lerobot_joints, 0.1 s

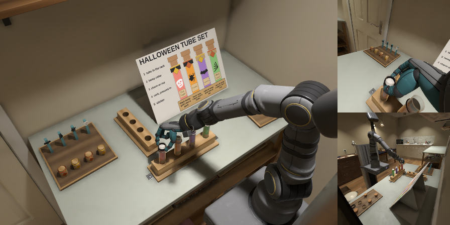R joints 27 4 38 133 80 24 -66, 418 180 154, -12 48 -87, 97 26 0, 16, tips 14 19 104, 13 57 105, 5 38 53. Torso joints 593. Base. Camera -69 493 960, 55 -39 -74, -57 -82 0
{"j1.pos": 27.0, "j2.pos": 4.0, "j3.pos": 37.8, "j4.pos": 133.4, "j5.pos": 80.2, "j6.pos": 24.5, "j7.pos": -65.6, "grip.pos": 20, "thumb_x.pos": 13.6, "thumb_y.pos": 19.0, "thumb_z.pos": 104.1, "index_x.pos": 13.2, "index_y.pos": 57.3, "index_z.pos": 105.3, "middle_x.pos": 5.3, "middle_y.pos": 37.7, "middle_z.pos": 52.7, "t1.pos": 592.6, "forward.pos": 0.0, "left.pos": 0.0, "turn_left.pos": 0.0}

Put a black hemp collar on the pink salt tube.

{"j1.pos": 26.9, "j2.pos": 5.2, "j3.pos": 38.0, "j4.pos": 133.8, "j5.pos": 82.5, "j6.pos": 23.5, "j7.pos": -68.4, "grip.pos": 1, "thumb_x.pos": 14.3, "thumb_y.pos": 27.1, "thumb_z.pos": 102.3, "index_x.pos": 14.1, "index_y.pos": 49.3, "index_z.pos": 103.4, "middle_x.pos": 5.3, "middle_y.pos": 37.8, "middle_z.pos": 52.6, "t1.pos": 592.6, "forward.pos": 0.1, "left.pos": -0.1, "turn_left.pos": 0.0}
